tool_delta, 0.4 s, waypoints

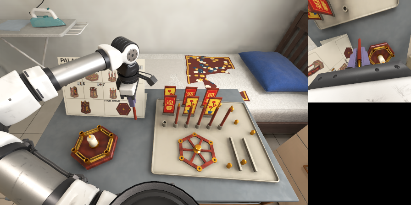R -86 442 412, 0 100 1, -9 1 -100, 11. Base. Head 0 47. Camera 645, 0 73 68, 100 0 0

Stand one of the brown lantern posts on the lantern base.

R347543491499500500489 B500500500
